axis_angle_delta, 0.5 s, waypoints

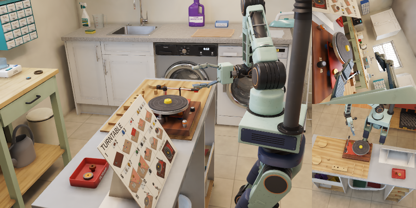R 394 -175 226, 79 62 0, 1 -1 100, 81. Base. Camera -154 1291 803, 43 -80 -42, -89 -45 -6

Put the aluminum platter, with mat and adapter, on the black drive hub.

done
